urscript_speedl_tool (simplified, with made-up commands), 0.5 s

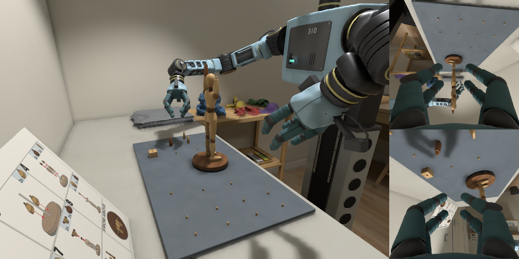R -73 218 820, 2 71 -70, 100 -2 1, 23, tips 18 -20 131, 19 20 131, -19 19 131, -19 -20 131. L 176 160 407, -29 74 61, -90 0 -43, 41, tips 18 28 131, 19 -29 131, -19 -28 131, -19 28 131. Base. Camera 1165, -1 34 94, 100 2 0

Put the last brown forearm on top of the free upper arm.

right: speedl(in_tool([0.127, -0.053, 0.077, -0.01, 0.01, -0.01]), a=5)
right: rq_move(201)
right: set_thumb([0.000, 0.000, 0.000])
right: set_index([0.000, 0.000, 0.000])
right: set_middle([0.000, 0.000, 0.000])
right: set_ring([0.000, 0.000, 0.000])
left: speedl(in_tool([0.000, 0.000, 0.000, 0.00, 0.00, 0.00]), a=5)
left: rq_move(162)
left: set_thumb([0.000, 0.000, 0.000])
left: set_index([0.000, 0.000, 0.000])
left: set_middle([0.000, 0.000, 0.000])
left: set_ring([0.000, 0.000, 0.000])
set_base([0.000, 0.000, 0.000])
